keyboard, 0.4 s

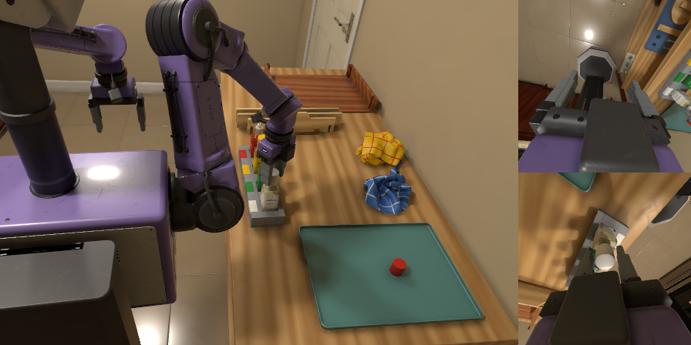R 88 643 742, 0 100 0, -67 0 -74, 43. L -307 552 795, 0 100 0, 98 0 18, 94. Base. Camera 801, 5 65 76, 100 -8 0

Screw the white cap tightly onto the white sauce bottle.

R> q51
